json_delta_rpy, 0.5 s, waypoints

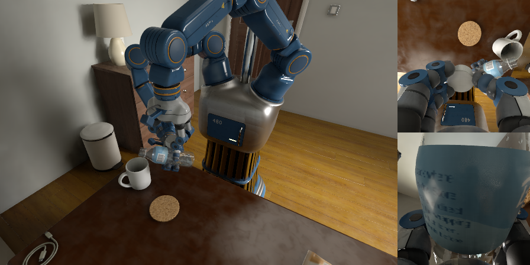R 494 -54 796, 72 69 0, 25 -26 -93, 17, tips 0 -21 113, 15 18 114, -15 18 114. L 568 2 970, 0 0 -100, 13 -99 0, 22, tips 0 22 115, 18 -20 116, -18 -24 117. Camera 887 272 1271, -71 -41 -57, -51 86 2

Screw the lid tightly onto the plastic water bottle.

{"right": {"position": {"x": 13.7, "y": 10.7, "z": 0.2}, "rotation": {"roll": -15.6, "pitch": -14.1, "yaw": 3.8}, "grip": 0.02, "thumb": {"thumb_x": 0.0, "thumb_y": 15.1, "thumb_z": -8.7}, "index": {"index_x": 0.0, "index_y": -9.8, "index_z": -4.9}, "middle": {"middle_x": 0.0, "middle_y": -9.7, "middle_z": -4.9}}, "left": {"position": {"x": -13.3, "y": -14.2, "z": -0.2}, "rotation": {"roll": 0.0, "pitch": 0.1, "yaw": 7.5}, "grip": 0.05, "thumb": {"thumb_x": 0.0, "thumb_y": -16.0, "thumb_z": -8.9}, "index": {"index_x": -19.7, "index_y": 11.0, "index_z": -8.2}, "middle": {"middle_x": 19.0, "middle_y": 19.0, "middle_z": -13.0}}}
